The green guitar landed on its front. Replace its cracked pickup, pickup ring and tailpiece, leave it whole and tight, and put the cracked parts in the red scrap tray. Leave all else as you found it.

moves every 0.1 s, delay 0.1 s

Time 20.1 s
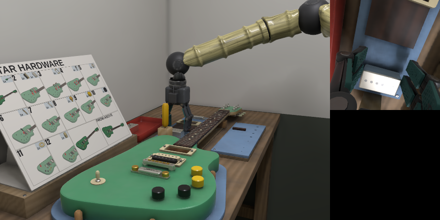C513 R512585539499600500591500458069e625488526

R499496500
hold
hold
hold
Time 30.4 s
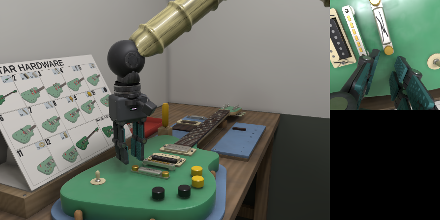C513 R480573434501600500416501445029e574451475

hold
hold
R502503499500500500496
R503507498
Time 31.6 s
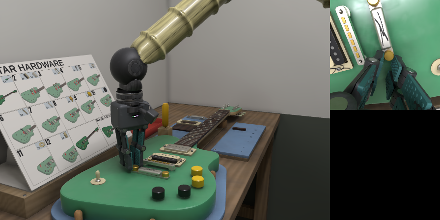C513 R481576433500600500416500445015e573452475

R498499496500477500500e499511508
R495499493500456500500e498519513
R496499491500448499500e498521514
R498498490500449500500e498520513
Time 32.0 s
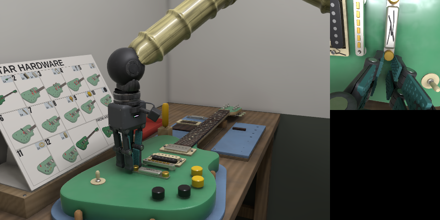C513 R479576431500600501457501410015e572458479

R499498490500453500500e499517511
R501499491499459499500e499514508
R501499494499476499500e500508505
Re500504503
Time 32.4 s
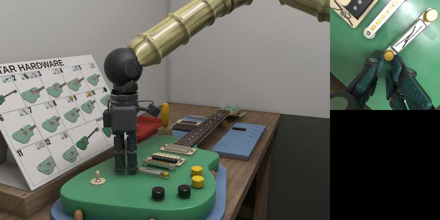C513 R479576428499600501512501401015e572464482

R502499498500499500500
hold
hold
R500499499500500500500
hold
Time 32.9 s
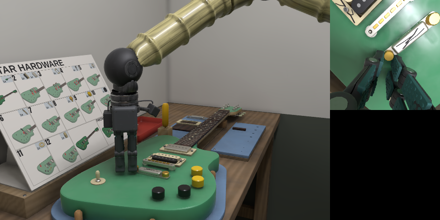C513 R479576428499600501513501401015e572464482

hold
hold
R501499499500500500514
R501499499500500500512
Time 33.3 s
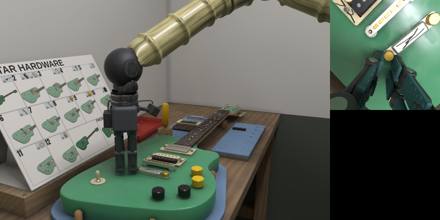C513 R479576428499600501513501401027e572464482

hold
R500500500
hold
hold
hold
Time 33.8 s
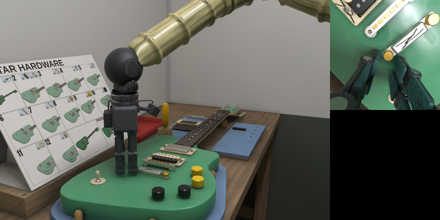C513 R479576428499600501513501401028e572464482

R501492500
R503484499500498499500
R510480496500485499500
R516483492500470500500e513499513
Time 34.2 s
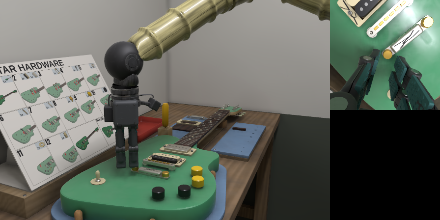C513 R481571427500600501523501403028e574461483

R519489492500460500500e513505516
R519496491500456500500e510508515
R518499490500454499500e508509513
R517499490500453499500e506509511
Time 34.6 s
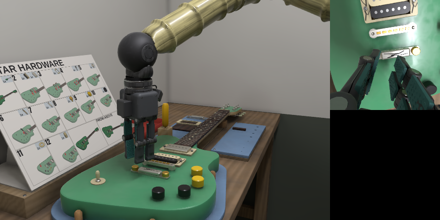C513 R489567424499600501577501436028e579464490

R517499491500453499500e507509512
R517499491500454500500e507508511
R518500491500454500500e507509511
R519502490500454499500e506510511
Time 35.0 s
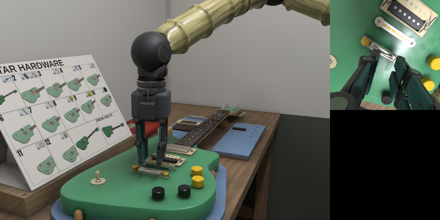C513 R497567420499600500600501502028e582467495

R519506490500456499500e504511509
R518510489499461500500e503512508
R514512492500476500500
R508511496500491500500
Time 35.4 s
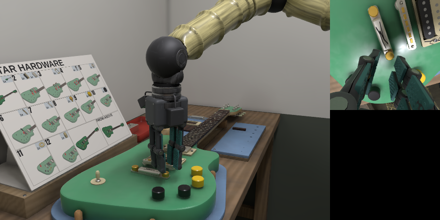C513 R505571417499600500584501554028e583472498

R502507498
R500502499
hold
hold
R501504500500500500497
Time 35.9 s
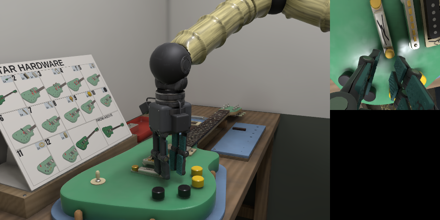C513 R505573416499600500584501555028e582472498

R502508500500500500507
R501508500
R500505500
R500503500
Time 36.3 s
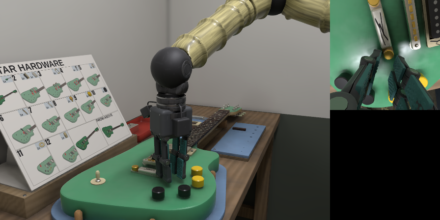C513 R506576416499600500584501555025e582473498

R500501499500500500475
hold
hold
hold
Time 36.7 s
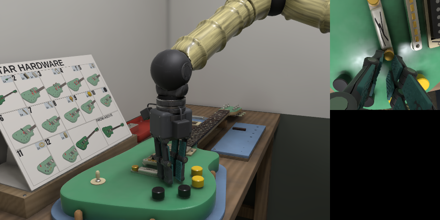C513 R506576416500600500584500555016e582473498

R501500500500496500500
R503500503500479500500e504507506
R506500506500460500500
R506500509500451500500e508512511
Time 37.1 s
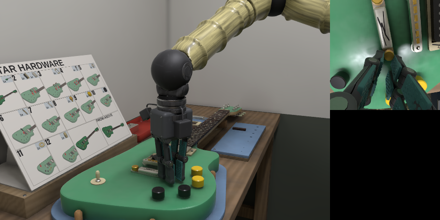C513 R507576417500600500570501572015e583475500

R504500510500450500500e508513511
R502500510500453500500e507511509
R501501509500458500500e506510508
R500501506500473500500
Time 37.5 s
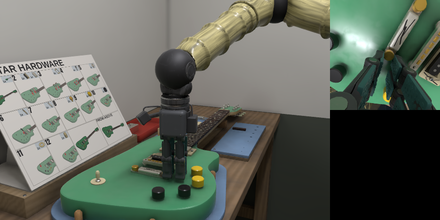C513 R508576420500600499504501600015e586480504

R500501503500489500500
hold
hold
R500501501500501500514
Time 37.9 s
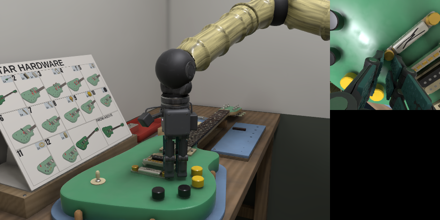C513 R508576421500600499487501599015e586481505

R500501501500501500512
hold
hold
hold
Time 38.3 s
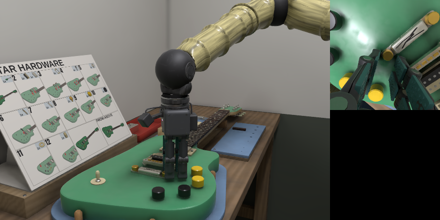C513 R508577422500600499487501599028e587481505

hold
R500490500
R498481500500503500514
R493481500501521500500e500489496
R489487500501541500527e496489493
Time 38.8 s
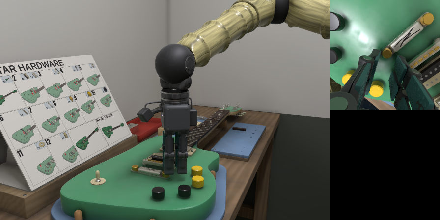C513 R507571422500600499493501600034e587477504

R486492500500550500500e494488491
R485496500500551500513e492489489
R487498500500551500500e492489489
R488498501500551500515e494488490
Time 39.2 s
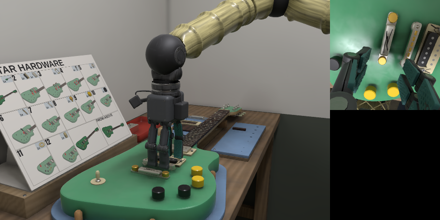C513 R501569422500600500563500578068e584472499

R489499500500551500500e493490490
R488501500500551500516e493490489
R488502499500551500500e492488487
R487503499500551501516e491489487
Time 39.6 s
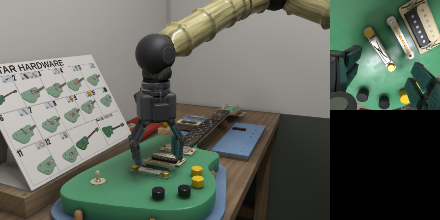C513 R496569422500600500599500511096e581468494

R488508500500551500500e490491487
R489512501500547500500e490494487
R493514500501529500500e492499492
R498513500
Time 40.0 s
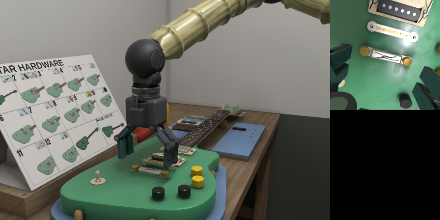C513 R491573422500600500582500443108e577465489

R500508500500501501500
hold
hold
hold
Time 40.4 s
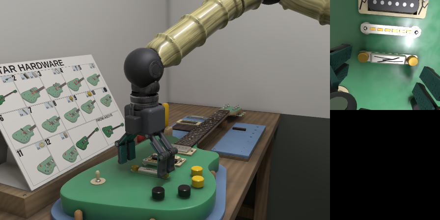C513 R491576422499600500580500440108e576466489

R501503499
R501506498500500500496
R500506499
R500505499
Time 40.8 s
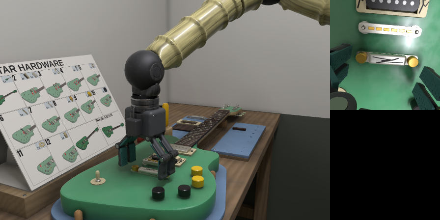C513 R491578422500600500580500440108e576467489

R500503500500500500506
R500501500500498500490
R501500499500490500488
R502500498500482500500e501506504
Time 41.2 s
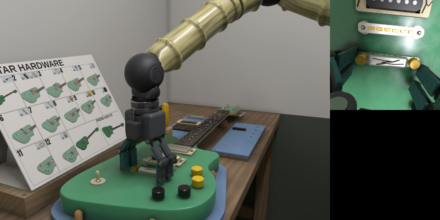C513 R491579422500600500584500445097e575467489

R503500498500476500500
R503499498500475500500
R502499498500482500505e501506504
R501500499500493500514
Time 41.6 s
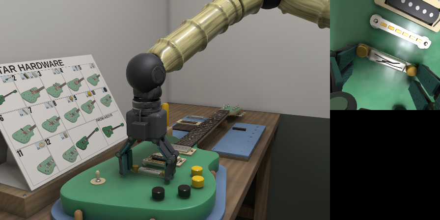C513 R492578421500600500597500474097e576470491

R499500501500513500507
R497501502500531500500e498493494
R496501501500529500500
R498500501500516500489
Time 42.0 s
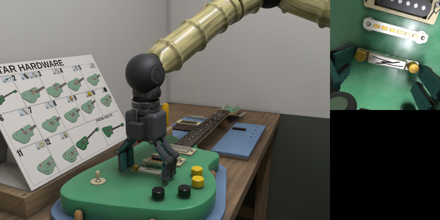C513 R491579421500600500584500446104e575468489

R501499500500498500500
R502500499500483500500
R503499498500476500500e502507506
R503499498500475500500
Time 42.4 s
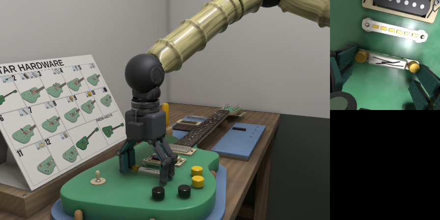C513 R492579421500600500591500459098e576469490

R502499499500481500505
R501499499500491500514
R498499500500513500507e500498499
R496499501500531500500
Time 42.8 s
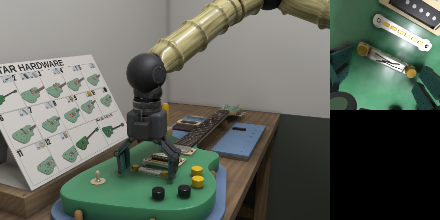C513 R492578421500600500594500467111e576469491

R497500501500529500500e498494495
R499500501500515500490
R501501500500497500500
R502501499500484500500
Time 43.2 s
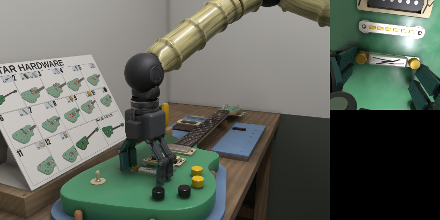C513 R491578422500600500584500445097e576468489

R503500499500477500500
R503500498500475500500e502508506
R502500499500480500505
R501500499500491500514
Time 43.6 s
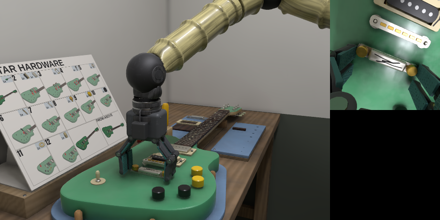C513 R493578421500600500597500474097e576470491

R498501500500513500507
R496501501500531500500e497494494
R497500501500529500500e498495495
R499499501500515500489
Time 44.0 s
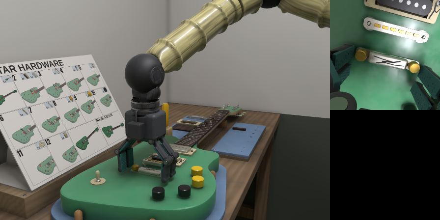C513 R491579421500600500584500445104e575468489

R501499500500497500500
R502499499500484500500
R503499498500476500500e502506506
R503498499500475500500
